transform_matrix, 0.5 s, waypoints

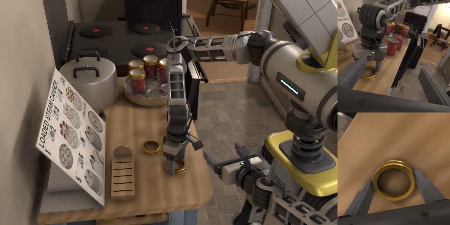R 355 -183 13, 0 0 -100, 75 66 0, 71. L 278 -27 177, 2 -98 -17, -100 -2 -1, 94. Base. Camera 721 654 891, -30 -75 -59, -93 37 1
right matrix: -0.662 0.750 -0.004 0.355 0.750 0.662 -0.001 -0.183 0.002 -0.004 -1.000 0.013; gripper: 0.071
left matrix: -0.003 -1.000 0.017 0.278 -0.173 -0.016 -0.985 -0.027 0.985 -0.006 -0.173 0.177; gripper: 0.094
base: 0.000 0.000 0.000

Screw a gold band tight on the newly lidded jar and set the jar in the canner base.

right matrix: -0.669 0.744 -0.004 0.355 0.744 0.669 -0.001 -0.183 0.002 -0.004 -1.000 0.037; gripper: 0.058
left matrix: -0.003 -1.000 0.017 0.277 -0.173 -0.016 -0.985 -0.027 0.985 -0.006 -0.173 0.177
